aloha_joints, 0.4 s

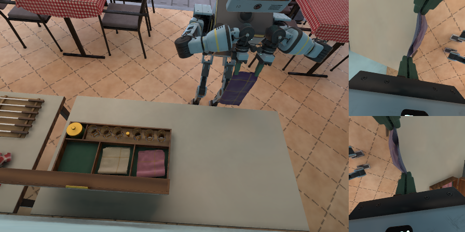R joints 128 21 -65 108 86 -109 -6, 474 -52 292, 34 7 -94, 94 0 34, 2. L joints 136 25 -74 109 92 -101 -6, 473 61 294, 34 -7 -94, -94 -1 -34, 2. Torso joints 368. Base. Camera 1211 -394 1022, -50 2 -86, -6 100 6
[2.374, 0.437, -1.292, 1.901, 1.601, -1.761, -0.098, 0.02, 2.236, 0.367, -1.138, 1.884, 1.503, -1.894, -0.112, 0.02, 0.368, 0.000, 0.000, 0.000]

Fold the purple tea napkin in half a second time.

[2.349, 0.426, -1.330, 1.820, 1.570, -1.725, -0.171, 0.00, 2.296, 0.397, -1.272, 1.811, 1.524, -1.768, -0.183, 0.01, 0.368, 0.000, 0.000, 0.000]
